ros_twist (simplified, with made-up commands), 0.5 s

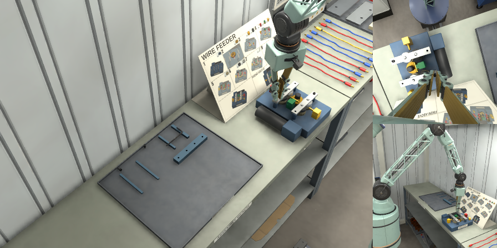R 700 -151 901, 0 0 -100, 44 90 0, 8. Base. Camera 122 929 2099, 46 -46 -76, -73 -69 -3

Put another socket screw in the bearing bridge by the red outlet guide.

twist: {linear: {x: 0.000, y: 0.000, z: -0.018}, angular: {x: 0.00, y: 0.00, z: 0.00}}
gripper: {position: 0.000}
cmd_vel: {linear: {x: 0.000, y: 0.000}, angular: {z: 0.000}}
